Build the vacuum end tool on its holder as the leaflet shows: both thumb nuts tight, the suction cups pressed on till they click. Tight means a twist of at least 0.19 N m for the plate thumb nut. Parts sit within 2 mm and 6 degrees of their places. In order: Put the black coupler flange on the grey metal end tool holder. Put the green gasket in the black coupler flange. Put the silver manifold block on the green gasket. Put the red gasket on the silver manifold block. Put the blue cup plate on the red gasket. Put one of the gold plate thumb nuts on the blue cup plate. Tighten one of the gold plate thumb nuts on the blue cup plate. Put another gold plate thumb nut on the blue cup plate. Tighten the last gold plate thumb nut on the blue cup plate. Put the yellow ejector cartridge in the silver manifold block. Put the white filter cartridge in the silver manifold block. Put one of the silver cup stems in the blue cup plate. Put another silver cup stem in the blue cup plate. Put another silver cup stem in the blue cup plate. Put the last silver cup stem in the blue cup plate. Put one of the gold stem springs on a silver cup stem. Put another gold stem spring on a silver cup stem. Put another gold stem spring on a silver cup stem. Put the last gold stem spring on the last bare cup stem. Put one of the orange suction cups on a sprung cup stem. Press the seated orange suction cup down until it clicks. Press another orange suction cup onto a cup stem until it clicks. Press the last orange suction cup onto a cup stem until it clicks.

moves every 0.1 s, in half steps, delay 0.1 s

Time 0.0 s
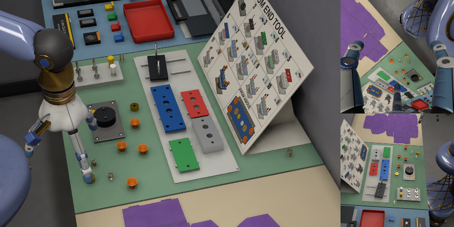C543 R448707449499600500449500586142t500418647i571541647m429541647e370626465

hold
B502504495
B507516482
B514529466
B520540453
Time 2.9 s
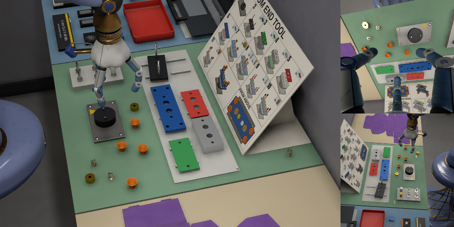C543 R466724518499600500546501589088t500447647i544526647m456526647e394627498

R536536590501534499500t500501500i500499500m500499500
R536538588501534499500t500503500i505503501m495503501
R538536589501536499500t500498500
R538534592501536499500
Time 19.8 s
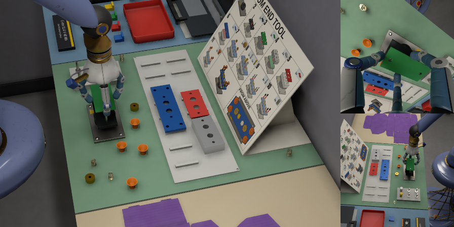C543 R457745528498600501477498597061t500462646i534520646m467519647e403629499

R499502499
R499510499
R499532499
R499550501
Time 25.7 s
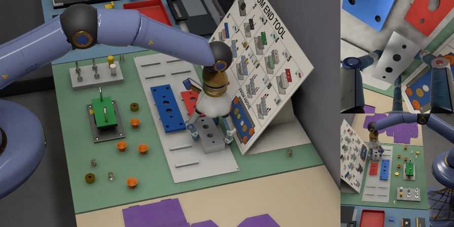C543 R527764516501600501596499527069t500456648i536522647m464522647e452671505

Rt500513496i489491496m509491496
Rt500519495i482487494m512489495
Ri486488496m512488496
Ri491488497m510488497
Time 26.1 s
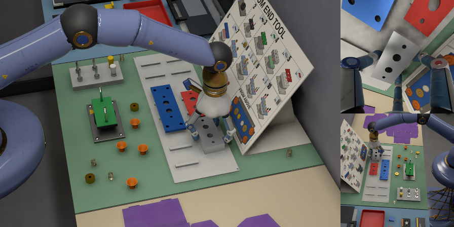C543 R527764516501600501596499527060t500456646i528521645m471521645e452671505

Rt500517497i496487498m507488497
Rm506487497
Ri497486497m505486497
R499494501
R492474503t500518496m504486497
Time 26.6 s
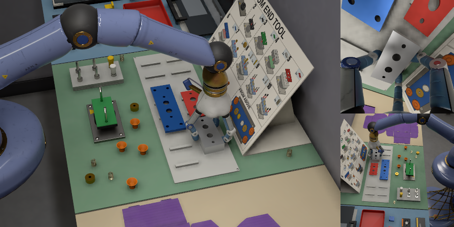C543 R527764516500600501596499527060t500455647i529520645m471520645e452671505

R479450505i497487498m503487498
R448442512
R420444519500502500500i499487498m502487498
R405452524
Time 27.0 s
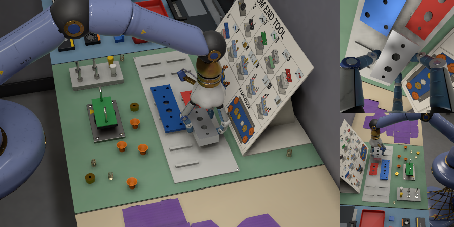C543 R522756518501600501596499527060t500455647i529519645m471519646e447662505

R399462527500502503500m501486498
R398466528500504503500
R396464527
R396464527500502503500
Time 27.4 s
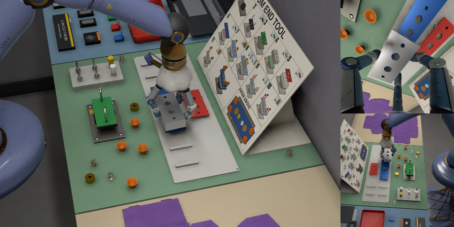C543 R500747524502600501597498525060t500454647i529518645m471519646e430644506

R398464526499502504500
R396464524499504504500
R398466523
R403472523500502503500
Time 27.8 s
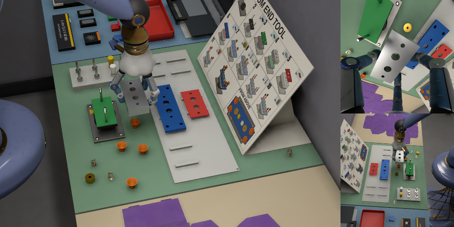C543 R477740529502600501597498523060t500454647i529518645m471518646e412633506

R416482521
R445502515500502503500
R475518507
R494514503
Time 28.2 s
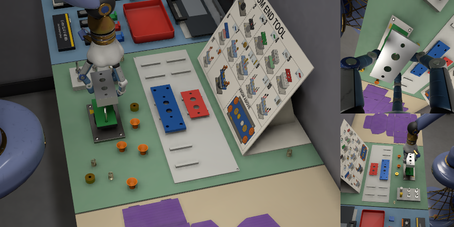C543 R460737533502600501598498522060t500454647i529518645m471518646e398628504

hold
hold
Ri500488498m501487497
R500500500
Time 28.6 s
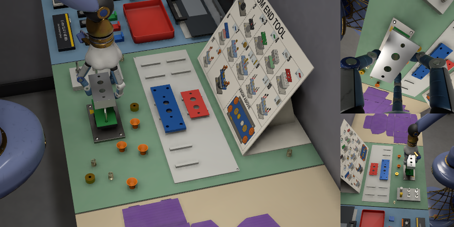C543 R459739534501600501598499522060t500454647i529518645m471518646e399629505

R500506500500500503500
R500510500499500504500
R500512500
R500510500
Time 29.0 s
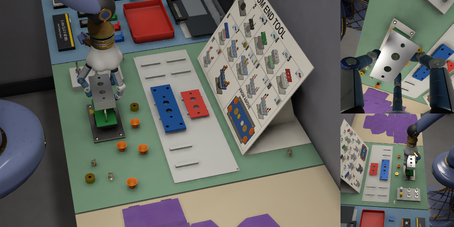C543 R459741534499600500598501522060t500454647i529518645m471518645e402629506

R499506499
hold
hold
hold
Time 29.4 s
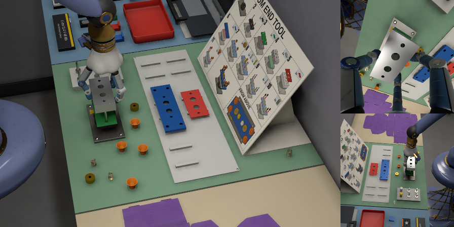C543 R459743534499600500598501522060t500454647i529518645m471518645e402630506

R500498500
R500506500
R500528500
R501546501
R501542501
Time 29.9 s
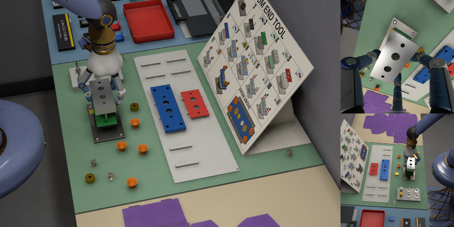C543 R459746534499600500598501522060t500454647i529518645m471518645e404630507

R499530499
R499520499
R500514500t500515497i498495499m503495499
Rt500505500i500497500m500497500
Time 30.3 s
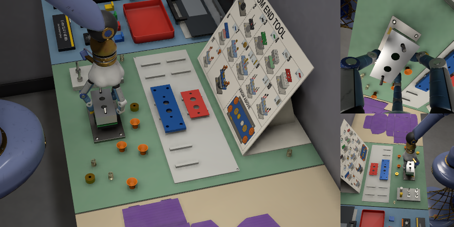C543 R459754534499600500598501522060t500454647i529518645m471518645e409633509

Rt500499500i501500500m499500500
Ri502500500m498500500
Rt500498500i502500500m498500500
Rt500498500i503501500m497501500
Rt500495499i508503500m492503500
Rt500493500i515507501m485507501
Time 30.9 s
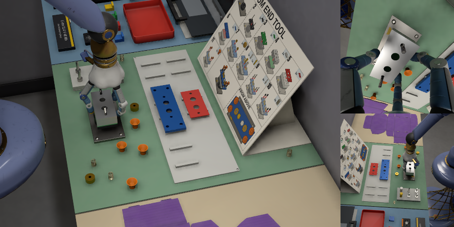C543 R459755534499600500598501522065t500451647i531520645m469520646e410633509

Rt500496500i512506501m488505501
Rt500499500i507504501
R499498501t500502500i498498500m502498500
R500480500t500507500i496497500m504497500
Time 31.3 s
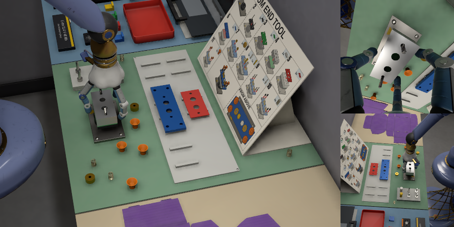C543 R459755534499600500598501522088t500445647i543526647m457525647e410633509

R501458501500498500500t500511500
R511458502501488501500t500505500i496497500m504498500
R523470505501478501500t500503499i494496499m506497499
R536482506500470500500t500501500i499500500m501500500
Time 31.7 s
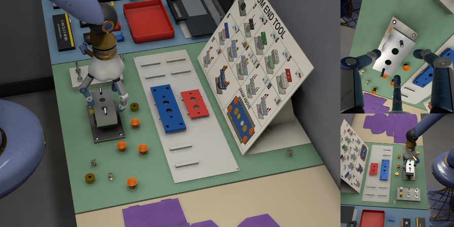C543 R461747535499600501596501528074t500454647i539522647m461522647e407631507

R544490505500466500500t500504500i497498500m504498500
R550498508500464500500t500510498i490495498m510494498
R551502509501464499500t500501500i499500500m500499500
R550504508501464499500t500499500i503502500m497502500
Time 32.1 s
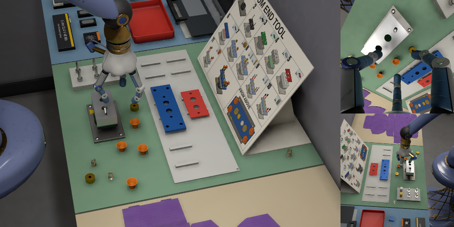C543 R469745536498600501587501549065t500458646i535520646m466520646e412634508

R548506506501464499500i506503501
R550508508500464497500
R550508508500464497500
R547508508501464499500
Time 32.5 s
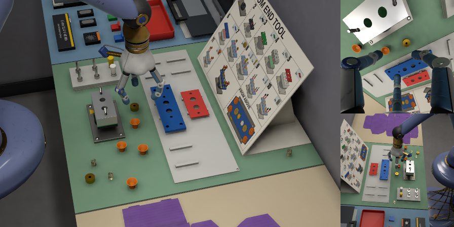C543 R482747538499600500567501574069t500457646i537521646m463522646e423640508

R549508509501464499500
R550508508501464499500
R550506505501464499500
R551504503500464497500
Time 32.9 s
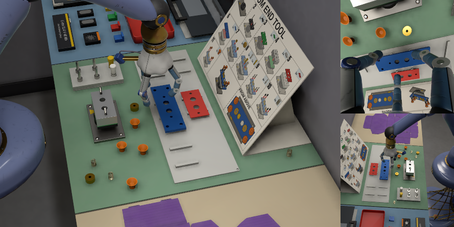C543 R491749540498600501547500588069t500457646i537521646m463522646e430644508

R554506503500464497500
R551508506501464499500
R548510506501464499500
R548512506500464497500
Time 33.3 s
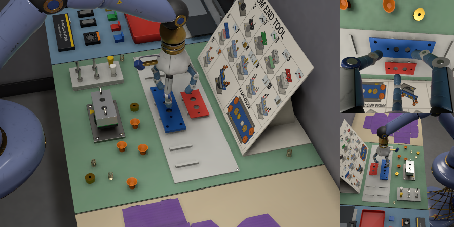C543 R503750541499600501520500598069t500457646i537521646m463522646e438652508

R551514506500464497500
R548520506501464499500
R543524507501466499500
R531528504500474497500
